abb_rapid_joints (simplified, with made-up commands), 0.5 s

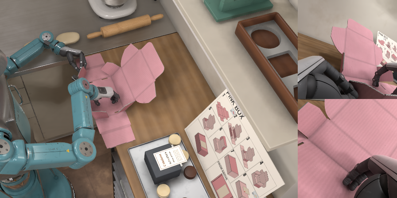R joints 58 5 -79 89 17 -85 81, 481 58 928, 2 7 -100, 100 -2 2, 50, tips 15 15 124, 21 79 125, 4 80 125. L joints 3 14 24 93 89 -77 -6, 420 245 952, -2 -94 -34, -100 5 -8, 0, tips 14 -44 123, 21 -49 125, 3 -47 123. Torso joints 381. Base. Camera 242 -851 2353, 25 50 -83, 93 -37 6
T_ROB_R: MoveAbsJ [58.4,4.7,-78.7,89.1,17.0,-85.3,81.0], v10, fine, tool0;
T_ROB_R: g_MoveTo 49.9;
T_ROB_R: Set_thumb [14.9,14.6,124.2];
T_ROB_R: Set_index [21.3,79.0,125.3];
T_ROB_R: Set_middle [3.6,80.0,125.4];
T_ROB_L: MoveAbsJ [2.5,14.3,23.6,93.0,88.9,-77.3,-5.7], v10, fine, tool0;
T_ROB_L: g_MoveTo 0.0;
T_ROB_L: Set_thumb [13.6,-44.4,123.0];
T_ROB_L: Set_index [21.3,-49.4,125.1];
T_ROB_L: Set_middle [3.4,-47.5,123.5];
Set_torso [380.7];
Set_base [0.0,0.0,0.0];

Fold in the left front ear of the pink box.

T_ROB_R: MoveAbsJ [58.2,4.8,-78.8,88.7,17.2,-84.8,80.9], v10, fine, tool0;
T_ROB_R: g_MoveTo 51.8;
T_ROB_R: Set_thumb [15.1,13.6,125.2];
T_ROB_R: Set_index [21.3,78.9,125.1];
T_ROB_R: Set_middle [4.3,81.4,126.4];
T_ROB_L: MoveAbsJ [5.8,13.1,20.4,92.3,85.9,-74.9,-3.7], v80, fine, tool0;
T_ROB_L: Set_thumb [18.2,-65.9,113.1];
T_ROB_L: Set_index [19.3,-34.3,118.0];
T_ROB_L: Set_middle [4.4,-42.7,120.8];
Set_base [-0.1,0.0,0.0];
